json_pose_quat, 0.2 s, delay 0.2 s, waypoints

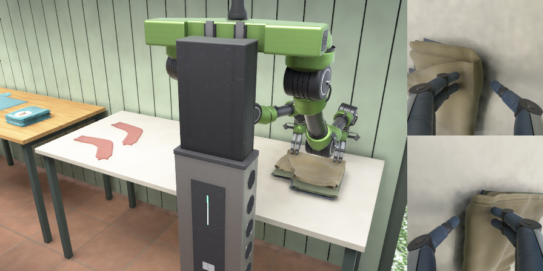R 631 -279 57, -36 0 -93, -91 -21 35, 55, tips 0 -37 145, 12 36 147, -12 36 147. L 629 -82 57, -36 0 -93, 93 4 -36, 54, tips 0 36 146, 12 -35 147, -12 -35 147. Base. Camera -1045 -468 856, 81 44 -39, 48 -88 -2
{"right": {"position": [0.631, -0.279, 0.057], "rotation": [0.115, 0.766, -0.617, -0.142], "gripper": 0.055, "thumb": [0.000, -0.037, 0.145], "index": [0.012, 0.036, 0.147], "middle": [-0.012, 0.036, 0.147]}, "left": {"position": [0.629, -0.082, 0.057], "rotation": [0.131, -0.680, -0.710, 0.128], "gripper": 0.054, "thumb": [0.000, 0.036, 0.146], "index": [0.012, -0.035, 0.147], "middle": [-0.012, -0.035, 0.147]}, "base": [0.000, 0.000, 0.000]}

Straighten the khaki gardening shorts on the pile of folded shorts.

{"right": {"position": [0.630, -0.279, 0.048]}, "left": {"position": [0.629, -0.082, 0.047], "gripper": 0.055}}
